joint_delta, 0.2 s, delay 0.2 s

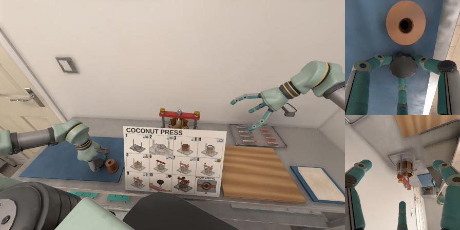R joints 89 23 -74 60 -101 99 37, 629 -63 284, 0 56 -83, -86 42 28, 130, tips 0 -73 147, 63 36 147, -63 36 147. L joints 98 103 -126 118 -128 79 -134, 236 525 38, 0 0 -100, -66 -76 0, 49, tips 0 34 146, 27 -16 146, -28 -16 146. Torso joints 445. Base. Head 26 40. Camera 102 39 640, 69 33 -65, 44 -90 0

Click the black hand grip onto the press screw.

R501501500500500501500499t500500499i500500500m501500500 L487538662544502672411485t500483494i479513491m521512491 B500500500
